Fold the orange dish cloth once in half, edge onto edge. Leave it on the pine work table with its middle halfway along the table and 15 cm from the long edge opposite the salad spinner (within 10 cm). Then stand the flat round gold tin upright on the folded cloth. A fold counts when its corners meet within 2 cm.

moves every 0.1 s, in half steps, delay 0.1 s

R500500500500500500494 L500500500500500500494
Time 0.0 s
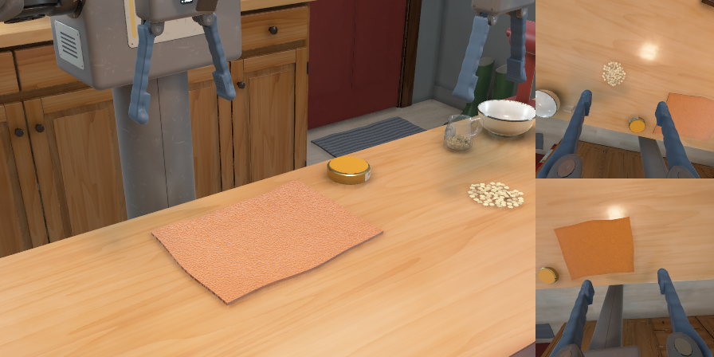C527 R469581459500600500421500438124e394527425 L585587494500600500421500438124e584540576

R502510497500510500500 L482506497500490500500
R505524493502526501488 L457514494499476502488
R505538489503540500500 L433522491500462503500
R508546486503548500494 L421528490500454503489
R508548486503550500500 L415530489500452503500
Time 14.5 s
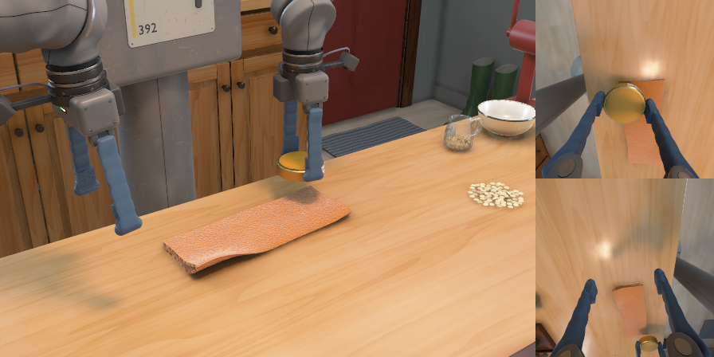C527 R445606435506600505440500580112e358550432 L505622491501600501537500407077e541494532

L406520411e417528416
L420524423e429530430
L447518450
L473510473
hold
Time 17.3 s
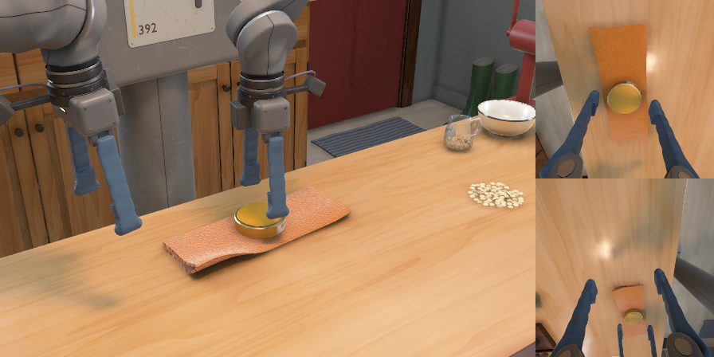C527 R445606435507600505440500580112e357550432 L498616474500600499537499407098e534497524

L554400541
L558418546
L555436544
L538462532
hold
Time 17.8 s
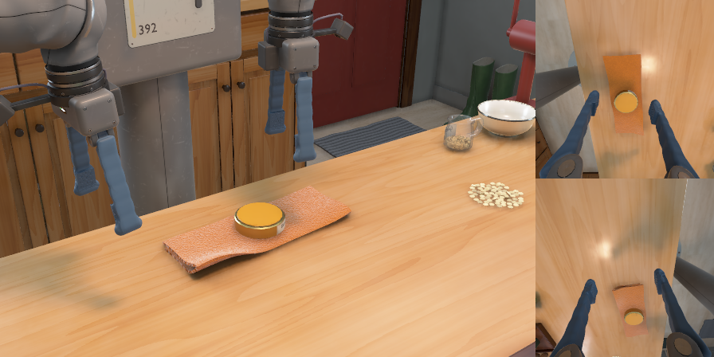C527 R445606435507600505440500580112e357550432 L508602481500600499537499407098e543488540

hold
hold
hold
hold
hold
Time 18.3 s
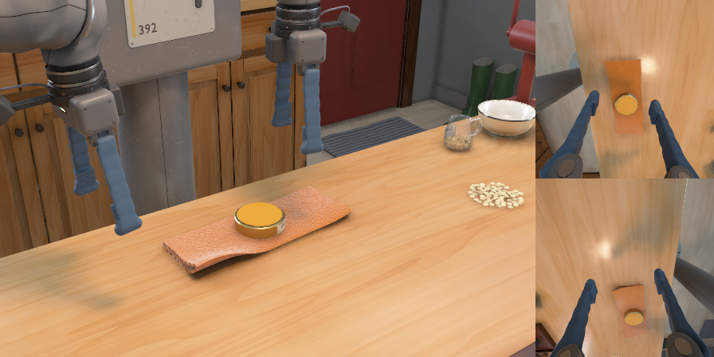C527 R445606435507600505440500580112e357550432 L509601482500600500537500407098e543487541

hold
hold
hold
hold
hold
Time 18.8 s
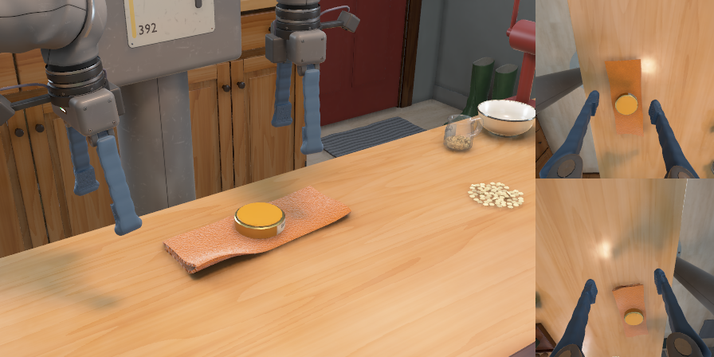C527 R445606435507600505440500580112e357550432 L509601482500600500537500407098e543487541

done
